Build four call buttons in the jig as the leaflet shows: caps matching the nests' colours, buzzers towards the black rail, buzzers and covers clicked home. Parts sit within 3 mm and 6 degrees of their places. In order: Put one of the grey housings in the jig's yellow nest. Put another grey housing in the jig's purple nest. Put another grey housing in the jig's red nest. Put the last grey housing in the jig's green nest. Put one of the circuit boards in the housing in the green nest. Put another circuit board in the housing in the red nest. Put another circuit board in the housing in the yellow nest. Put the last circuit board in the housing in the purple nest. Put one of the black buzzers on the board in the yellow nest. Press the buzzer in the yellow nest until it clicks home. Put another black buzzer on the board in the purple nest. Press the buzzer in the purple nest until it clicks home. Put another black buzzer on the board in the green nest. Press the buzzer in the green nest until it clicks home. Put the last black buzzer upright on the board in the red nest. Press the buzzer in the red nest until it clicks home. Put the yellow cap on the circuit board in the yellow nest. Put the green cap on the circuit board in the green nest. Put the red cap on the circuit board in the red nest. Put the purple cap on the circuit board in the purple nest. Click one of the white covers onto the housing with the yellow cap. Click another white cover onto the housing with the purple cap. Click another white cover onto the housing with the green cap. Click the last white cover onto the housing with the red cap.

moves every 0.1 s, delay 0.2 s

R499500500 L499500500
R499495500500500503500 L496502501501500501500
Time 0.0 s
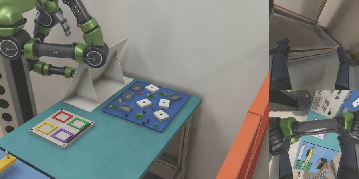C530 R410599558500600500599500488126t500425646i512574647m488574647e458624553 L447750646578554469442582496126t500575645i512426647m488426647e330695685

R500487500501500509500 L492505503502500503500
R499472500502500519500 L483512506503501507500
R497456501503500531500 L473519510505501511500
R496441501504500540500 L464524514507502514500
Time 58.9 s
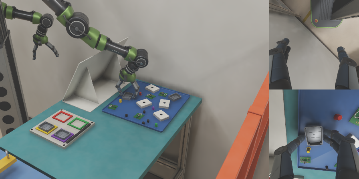C530 R493698588500600500596500474049t500467646i512532647m488532647e436598578 L360683683512599501401512490126t500575645i512426647m488426647e291594675

Rt500504499i500497499m500497499
Rt500507498i500495499m500495499
Rt500509498i500493499m500493499
hold
Ri500493499m500493499
Rt500508498
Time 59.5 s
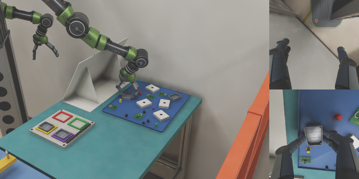C530 R493698588500600500596500474042t500470645i512529646m488529646e436598578 L360683683512599501401512490126t500575645i512426647m488426647e291594675

R499498500
R499497500
R500492497500501500500
R502485492500502500500
R505481479500506499500
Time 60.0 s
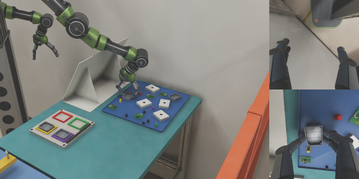C530 R492698588500600500596500474042t500471645i512529647m488529647e435599578 L360683683512599501401512490126t500575645i512426647m488426647e291594675

R508480461500512500500
R510483444500518500500
R510485431500522500500
R506488426500525500500
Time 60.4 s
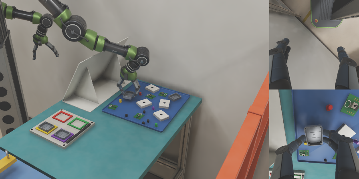C530 R494692580500600500594500466042t500471645i512529647m488529647e432601575 L360683683512599501401512490126t500575645i512426647m488426647e291594675

R501490424500528500500
R494491425499530500500
R486493428499532500500
R476494433499533500500
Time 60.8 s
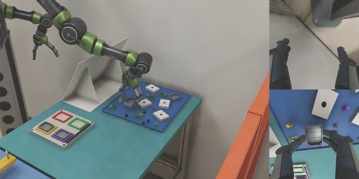C530 R496688556500600501580501440042t500471645i512529647m488529647e432600563 L360683683512599501401512490126t500575645i512426647m488426647e291594675

R467495438500535500500
R457497447500536500500
R448498456500536500500
R440499467499536500500
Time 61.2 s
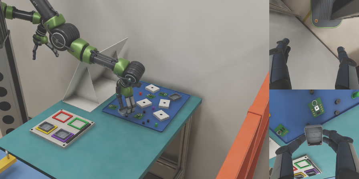C530 R489687534500600501552501414042t500471645i512529647m488529647e425603553 L360683683512599501401512490126t500575645i512426647m488426647e291594675

R434499477499535500500
R429500488499534500500
R426501498500532500500
R425503507500530500500
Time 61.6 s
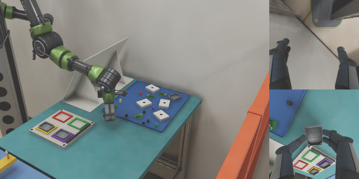C530 R469686523500600500513500401042t500471645i512529647m488529647e405613553 L360683683512599501401512490126t500575645i512426647m488426647e291594675

R424504514500529500500
R426505520500527501500
R430505524500525501500
R437506525500521501500
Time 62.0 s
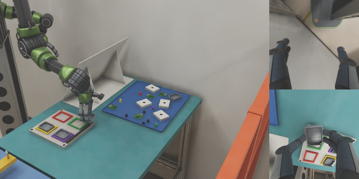C530 R441688526501600501474501403042t500471645i512529647m488529647e378620571 L360683683512599501401512490126t500575645i512426647m488426647e291594675

R444506525499518500500
R454507522499515500500
R462508520499512501500
R472508515500508501500
